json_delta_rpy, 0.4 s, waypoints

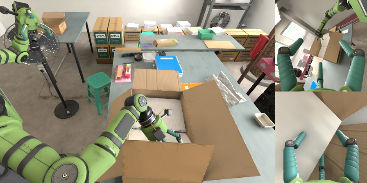R 443 -621 369, 9 -72 -69, 52 -56 65, 89. L 363 74 633, -14 -98 -12, -89 18 -41, 102. Camera 176 -670 921, 53 45 -71, 67 -74 3

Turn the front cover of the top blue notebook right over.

{"right": {"position": {"x": 2.1, "y": 11.0, "z": 20.4}, "rotation": {"roll": -0.1, "pitch": 0.4, "yaw": 0.0}, "grip": 0.86}, "left": {"position": {"x": 1.4, "y": -0.5, "z": -0.2}, "rotation": {"roll": 0.0, "pitch": 0.1, "yaw": 0.0}}}
